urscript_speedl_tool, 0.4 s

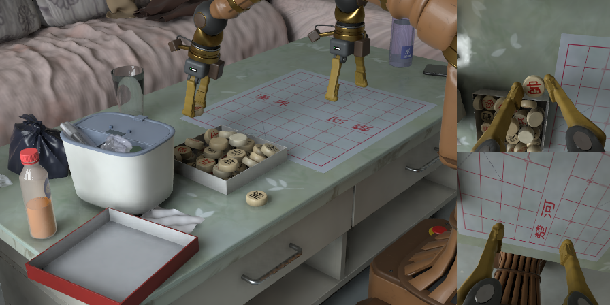R 250 532 1380, 0 100 0, 70 0 71, 100. L -94 552 1355, -22 97 9, 40 0 92, 39. Camera 631, -1 44 90, 100 3 0

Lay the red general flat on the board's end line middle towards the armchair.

speedl(in_tool([0.000, 0.000, 0.000, 0.00, 0.00, 0.00]), a=5) # right
rq_move(0) # right
speedl(in_tool([-0.090, 0.067, -0.033, 0.26, 0.00, -1.05]), a=5) # left
rq_move(192) # left
